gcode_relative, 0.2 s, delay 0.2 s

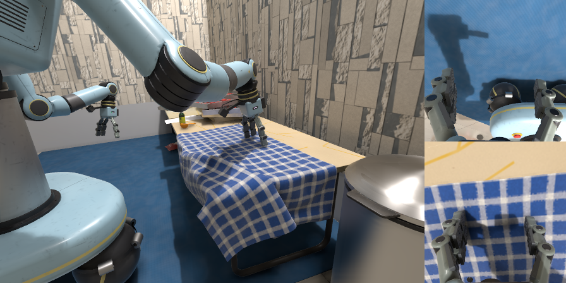R 517 -491 342, 17 -13 -98, -70 -71 -3, 83. L 465 242 304, -24 0 -97, 0 -100 0, 104. Camera -158 -704 582, 82 47 -32, 48 -88 -7

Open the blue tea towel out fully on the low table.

T1 G91 G1 X4.2 Y-4.5 Z0.5 A-0.1 B-0.2 C-0.2 S83.0
T2 G91 G1 X0.0 Y-0.1 Z0.0
